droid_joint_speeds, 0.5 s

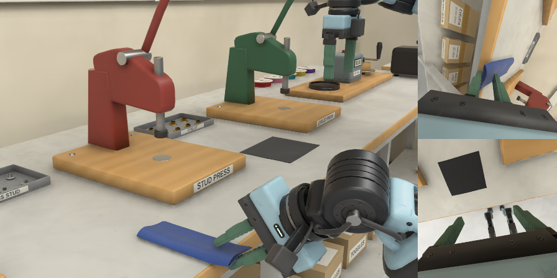R joints 135 5 -85 91 -74 96 -92, 429 53 186, 0 0 -100, 0 -100 0, 110. L joints 4 31 59 115 69 -74 -117, 362 602 10, 79 -1 -62, 62 1 79, 25. Torso joints 386. Camera 47 1095 343, 56 -78 -28, -82 -58 0

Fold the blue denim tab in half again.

[0.00, 0.00, 0.00, 0.00, 0.00, 0.00, 0.00, 0.00, -0.02, -0.01, 0.02, 0.01, 0.01, -0.01, -0.01, 1.00, 0.000]
